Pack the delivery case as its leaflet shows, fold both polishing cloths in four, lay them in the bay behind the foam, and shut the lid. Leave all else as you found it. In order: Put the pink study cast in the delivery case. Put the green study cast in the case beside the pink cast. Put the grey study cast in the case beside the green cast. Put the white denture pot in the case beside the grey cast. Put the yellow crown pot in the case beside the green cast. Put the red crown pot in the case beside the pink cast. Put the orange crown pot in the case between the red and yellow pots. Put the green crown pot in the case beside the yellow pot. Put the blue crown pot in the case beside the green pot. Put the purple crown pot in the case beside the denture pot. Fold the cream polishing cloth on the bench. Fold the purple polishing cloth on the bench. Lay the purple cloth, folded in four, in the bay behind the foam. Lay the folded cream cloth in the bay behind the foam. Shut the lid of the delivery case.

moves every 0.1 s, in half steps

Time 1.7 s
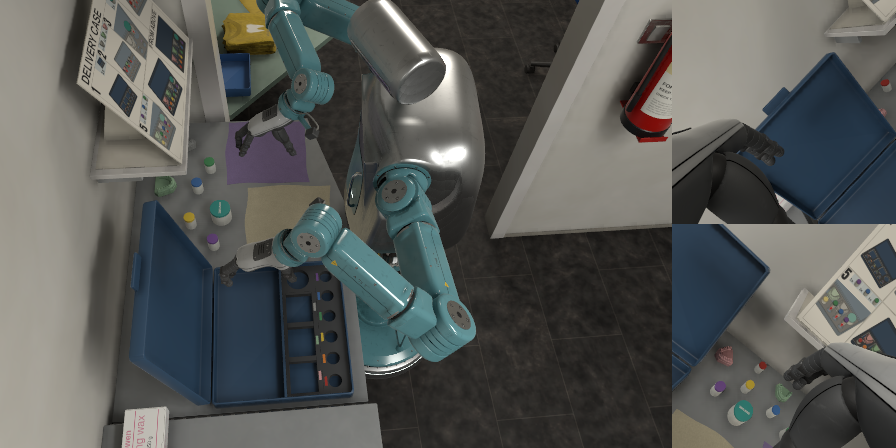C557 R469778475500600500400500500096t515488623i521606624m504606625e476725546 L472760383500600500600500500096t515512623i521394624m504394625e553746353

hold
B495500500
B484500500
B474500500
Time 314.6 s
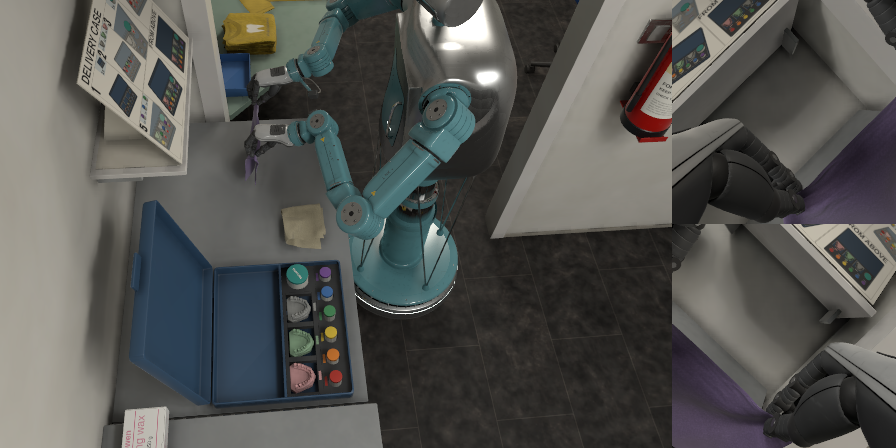C557 R453829564454589494412454489000t515538625i521551626m504551626e517807640 L455829517454589500589546499000t514463626i521449626m504449626e524804447

hold
hold
hold
hold
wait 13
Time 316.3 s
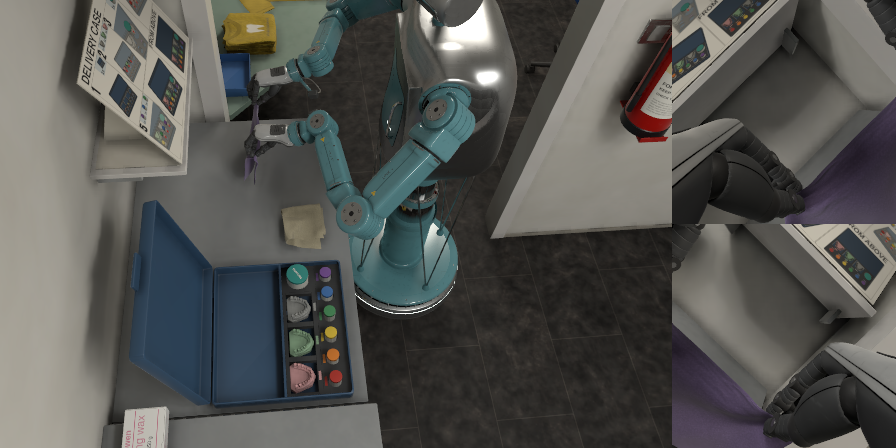C557 R453829564454589494412454489000t515538625i521551626m504551626e517807640 L455829517454589500589546499000t514463626i521449626m504449626e524804447

hold
hold
hold
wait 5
R502506499499500502500 L504506499501500502500e501498496
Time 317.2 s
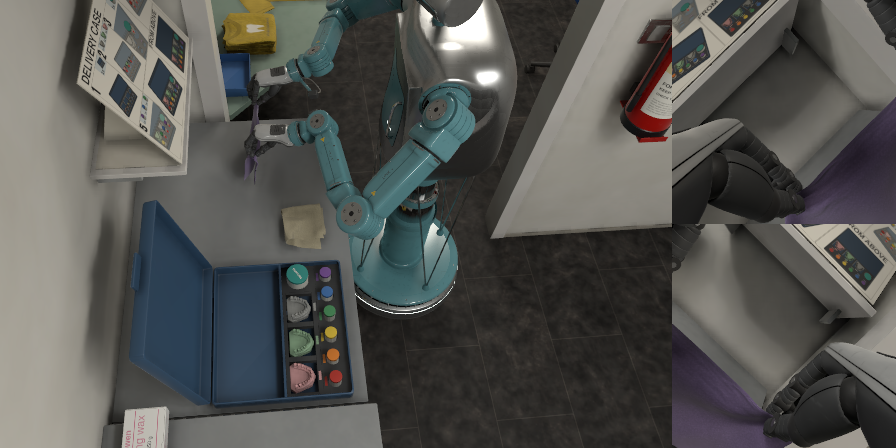C557 R453829564454589494412454489000t515538625i521551626m504551626e517807640 L455829517454589500589546499000t514463626i521449626m504449626e524804447

R506514498 L506514500501502504500
R512524498499502504500 L511522501499502504500
R516526499500502506500e513510502 L515528502499500504500
R519528500 L520528502501500504500
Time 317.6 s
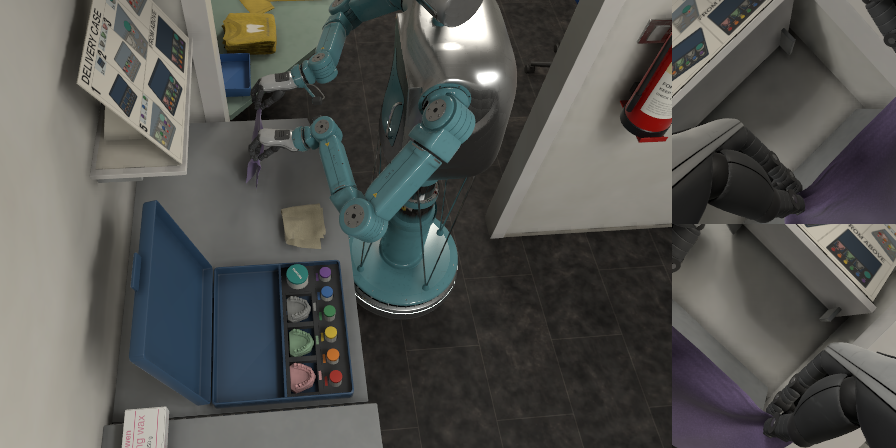C557 R455834563451587494414450490000t515538625i521551626m504551626e519809640 L458834517451587500587549498000t514463626i521449626m504449625e526806446

R519526500499500502500 L520526502501500504500
R521526502 L521526502
R521526502501500502500 L523526501
R521524502 L523522501501500502500
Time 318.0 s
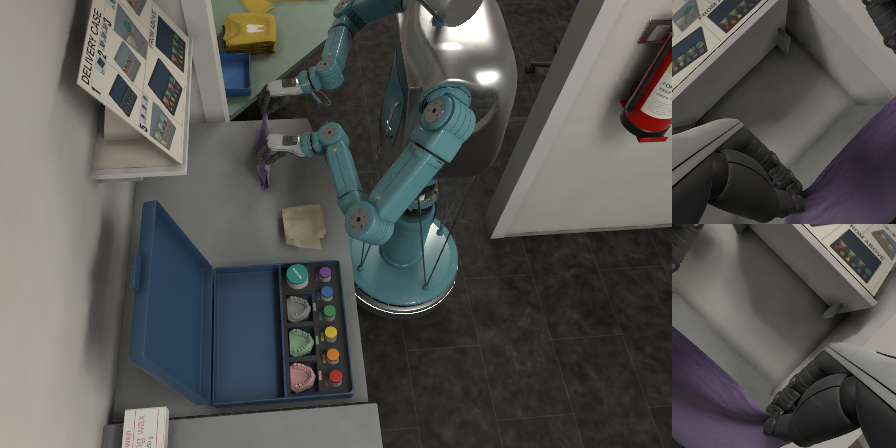C557 R459838564450586494414449490000t515538625i521551626m504551626e523811641 L462839517449586501586551499000t514463626i521449626m504449625e530809446

R523524501 L523524501
R523524501 L523524501
R523524501499500502500 L523524501
R523522501 L523524501499500502500e512508498
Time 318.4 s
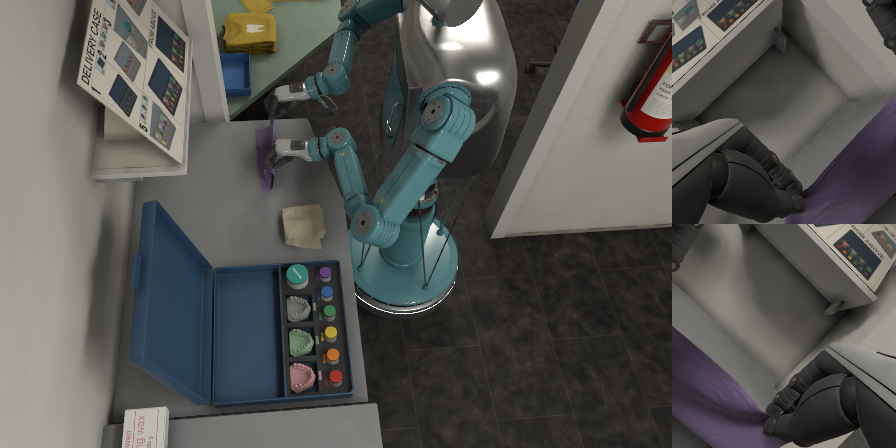C557 R465844564449586494415448490000t515538625i521551626m504551626e527814641 L467844518449586501586551499000t514463626i521449626m504449625e534812446

R523522501499500502500 L523524501
R523524501501500502500 L521524502501500504500
R523524501501500502500 L523524501
R525524501499500502500 L523522501499500502500
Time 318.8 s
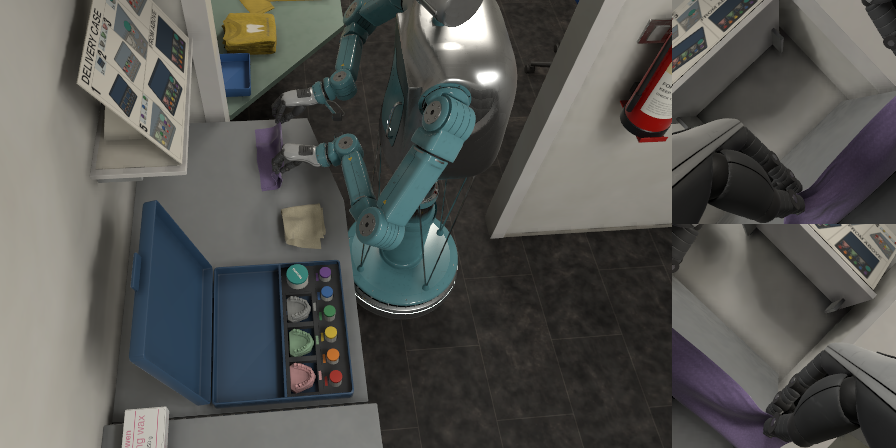C557 R469848564448585494416447490000t515538625i521551626m504551626e531816642 L472849518447585501585553499000t514463626i521449626m504449625e537814446

R524524503499500504500e513506502 L523522501499500502500
R524524503 L523522501
R523522501501500502500 L523524501501500502500
R523522501 L523524501
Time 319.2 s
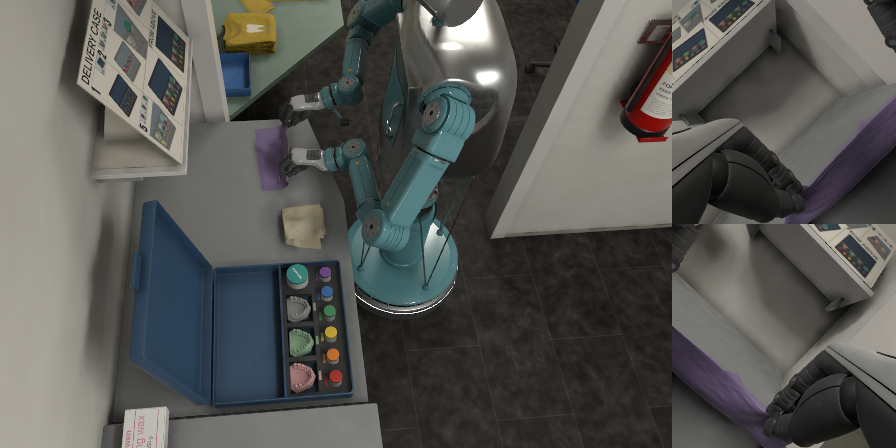C557 R475854564446584494417445490000t515538625i521551626m504550626e534818642 L477854518445584501584555499000t514463626i521449626m504449625e541816446

R523522501499500502500 L523522501501500502500
R517518501 L517518501
R513514500 L513514500501500502500
hold
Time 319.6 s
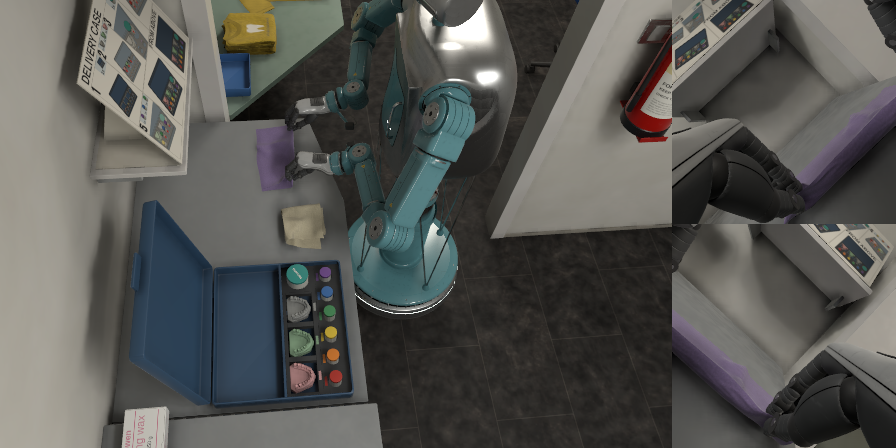C557 R478857565445583493417444491000t515538625i521551626m504550626e537819642 L480857518444583501583556499000t514463626i521449626m504449625e544818447

R502502499
L500500500
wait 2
R502498499t501506498i500497499m500502499 L502498499t501493497i500502499m500498499
R502496499t501493499i501513502m500513500 L502496499t501506499i501489501m500487501
R502494501t501485499i500519500m500516500 L502494499t501514499i500481501m500482501e493496498
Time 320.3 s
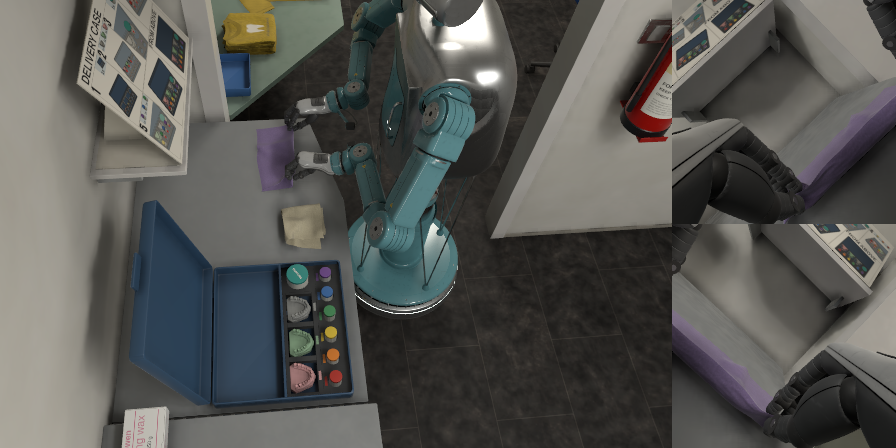C557 R479857564445583493417444490006t515536625i521557627m504558626e537819642 L481857518444583501583556499006t515465625i521445626m504442626e544818446

R502494501t500482499i500519500m500518500 L502494499t501517499i500478499m500486500
Rt500488499i500512498 L502494501t500512499i500486498m500489499
Rt500495500i500505499 Lt500505500i500494499
Lt500501500
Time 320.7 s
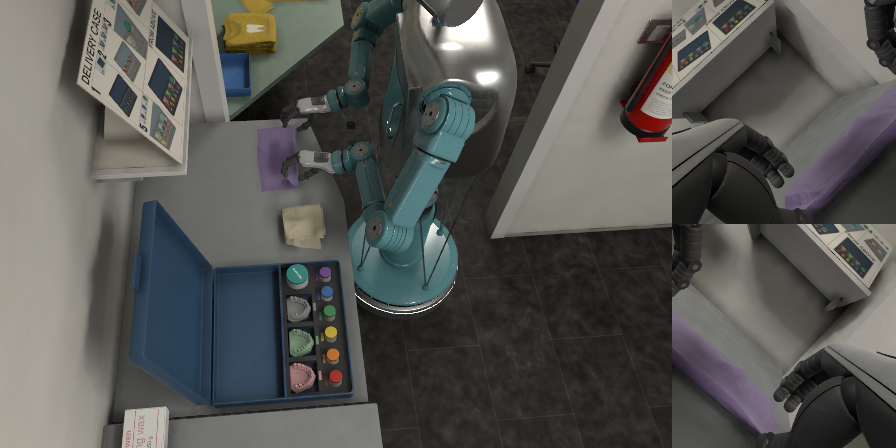C557 R479856565445583493417444490036t515521624i521572625m504572626e537819643 L481856518444583501583556499036t515479624i521428625m504428625e543818446

Lm500499500
hold
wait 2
R515486500 L515488500
R525472501 L527472498499502498500
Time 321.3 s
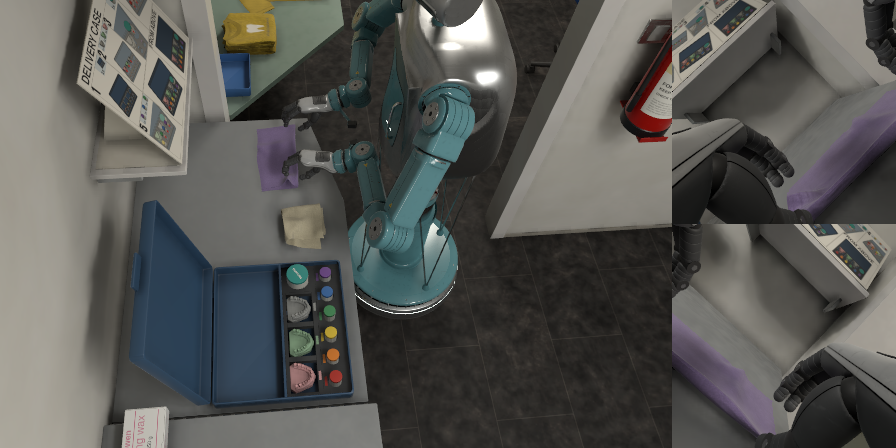C557 R481854564445583493417444491036t515521624i521572625m504572626e537819643 L483854518444583501583556499036t515479624i521428625m504427625e543818446

R521460506502492493500 L517460495498508492500
R507454510504486486500e479466534 L497454490498516486500
R497460511505480482500 L486460488496520480500
R495472512506478479500 L484470488496522478500
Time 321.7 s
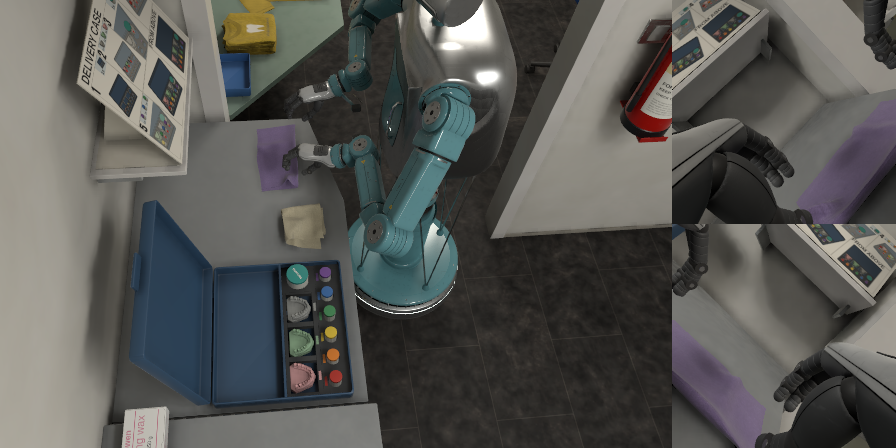C557 R483846566455589490414454480036t515521624i521572625m504572626e535814649 L483846516454589505588546487036t515479624i521428625m504427625e541811439

R497480511506478479500 L484480490498524480500
R497482509507476481500 L484484490498526480500
R496486507505476482500 L483486491496526480500
R496488507505476484500 L479488494497526482500e475444474
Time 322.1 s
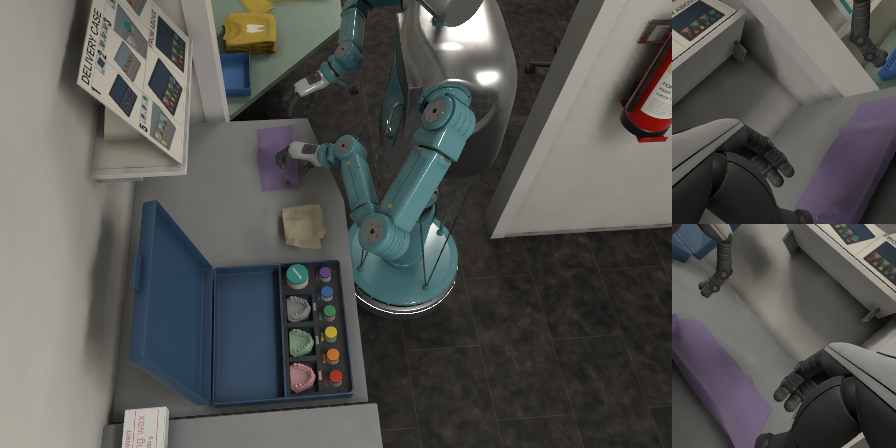C557 R482843568468594488413465465036t515521624i521572625m504572626e530804656 L481843515467594509590534472036t515479624i521428625m504427625e537801432

R494490506506474486500 L478490496495528485500
R493492504508472485500 L479492498495528485500
R493492504508474485500 L477494499493528485500
R492492502507474488500 L475494501494528487500
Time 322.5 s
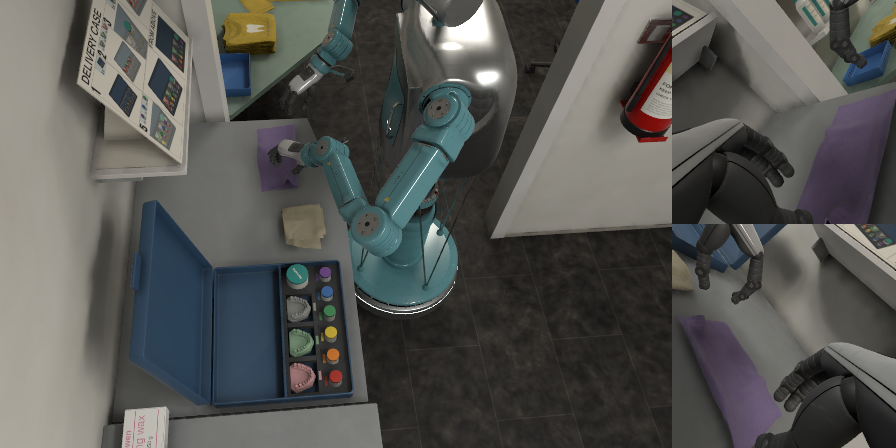C557 R482841569482598488419478445036t515521624i521572625m504572626e526795660 L476842515481598510584521450036t515479624i521428625m504427625e532790429

R490494503507472489500 L473492500494528487500
R489496503507472489500 L475494499494528487500
R488496502509472489500 L473494500493530490500
R488496502510472491500 L471496502493530492500
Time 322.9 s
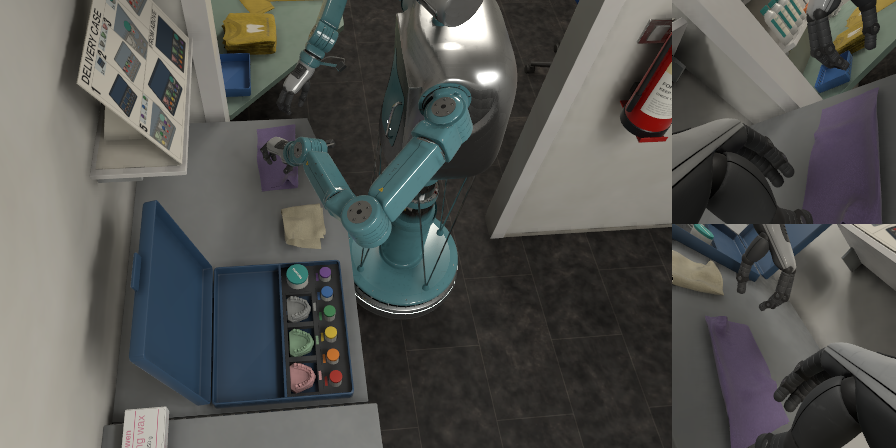C557 R480840570491599491432488428036t515521624i521572625m504572626e522788661 L471840515491599508573512432036t515479624i521428625m504427625e526782430

R487498500508472491500e474464496 L471496500491530492500
R487498500506472494500 L473498500491530492500
R489498499505478496500 L477498501494524495500
R493498498505484496500 L484498501497516497500e479478515
